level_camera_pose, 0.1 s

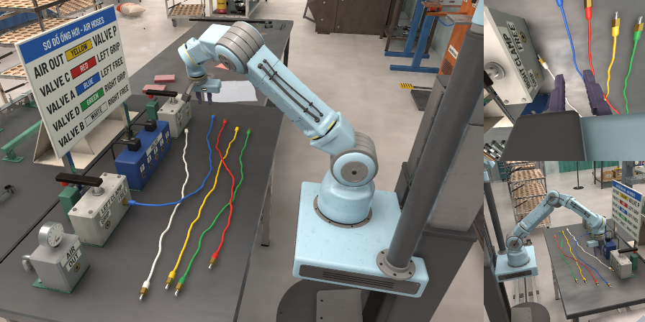R -149 550 1167, 4 97 25, 99 0 -16, 27. Base. Camera 692, 0 58 82, 100 0 0
R463638542504597525599500484027 B500500500

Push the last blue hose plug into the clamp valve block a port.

R464642550503597525599500489027
